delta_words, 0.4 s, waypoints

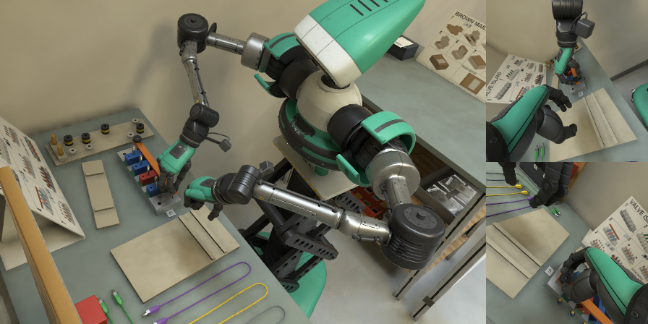R -51 869 789, 0 100 -1, -66 -1 -75, 17, tips 8 31 123, 24 61 124, 7 66 125, -10 41 58, -22 40 52. L 34 789 649, -2 100 0, 72 1 -69, 34, tips 15 -23 124, 23 -71 125, 6 -71 125, -10 -40 66, -21 -39 60. Base. Camera 1801, 11 68 72, 99 -16 0

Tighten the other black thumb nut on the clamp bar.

R left 3 near 1 cw 34 close 15t515530488i497490496m499484493r500501499l500501499 L left 1t500500500i500500500r500500500l499500499 B500500500
